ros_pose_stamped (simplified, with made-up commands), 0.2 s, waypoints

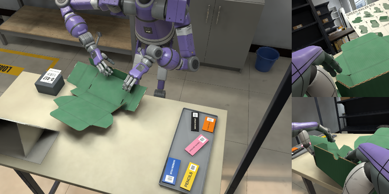R 371 -126 911, -8 71 -70, 95 26 16, 88, tips 15 -5 125, 21 98 125, 4 98 125, -13 98 122. L 490 21 919, 29 -33 -90, -90 22 -37, 70, tips 15 -4 124, 21 -89 126, 4 -89 125, -12 -89 121. Base. Camera 1414 398 1916, -64 -20 -74, -28 96 -2
right_pose: {position: {x: 0.3713, y: -0.1260, z: 0.9106}, orientation: {x: -0.536, y: -0.750, z: -0.289, w: 0.257}}
right_gripper: {position: 0.0880}
right_thumb: {thumb_x: 0.0148, thumb_y: -0.0047, thumb_z: 0.1245}
right_index: {index_x: 0.0214, index_y: 0.0983, index_z: 0.1254}
right_middle: {middle_x: 0.0036, middle_y: 0.0984, middle_z: 0.1254}
right_ring: {ring_x: -0.0127, ring_y: 0.0980, ring_z: 0.1220}
left_pose: {position: {x: 0.4898, y: 0.0207, z: 0.9194}, orientation: {x: -0.584, y: 0.779, z: -0.226, w: 0.019}}
left_gripper: {position: 0.0698}
left_thumb: {thumb_x: 0.0147, thumb_y: -0.0041, thumb_z: 0.1241}
left_index: {index_x: 0.0207, index_y: -0.0891, index_z: 0.1256}
left_middle: {middle_x: 0.0039, middle_y: -0.0887, middle_z: 0.1253}
left_ring: {ring_x: -0.0122, ring_y: -0.0893, ring_z: 0.1213}
base: {forward: 0.0000, left: 0.0000, turn_left: 0.000}

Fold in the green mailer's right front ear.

right_pose: {position: {x: 0.3711, y: -0.1257, z: 0.9105}, orientation: {x: -0.536, y: -0.750, z: -0.288, w: 0.258}}
right_gripper: {position: 0.0881}
right_thumb: {thumb_x: 0.0150, thumb_y: -0.0046, thumb_z: 0.1244}
right_index: {index_x: 0.0213, index_y: 0.0983, index_z: 0.1254}
right_middle: {middle_x: 0.0036, middle_y: 0.0986, middle_z: 0.1254}
right_ring: {ring_x: -0.0126, ring_y: 0.0976, ring_z: 0.1219}
left_pose: {position: {x: 0.4894, y: 0.0207, z: 0.9193}, orientation: {x: -0.576, y: 0.785, z: -0.229, w: 0.014}}
left_gripper: {position: 0.0687}
left_thumb: {thumb_x: 0.0151, thumb_y: -0.0047, thumb_z: 0.1248}
left_index: {index_x: 0.0207, index_y: -0.0892, index_z: 0.1256}
left_middle: {middle_x: 0.0040, middle_y: -0.0889, middle_z: 0.1254}
left_ring: {ring_x: -0.0122, ring_y: -0.0897, ring_z: 0.1213}
base: {forward: -0.0003, left: 0.0000, turn_left: 0.000}
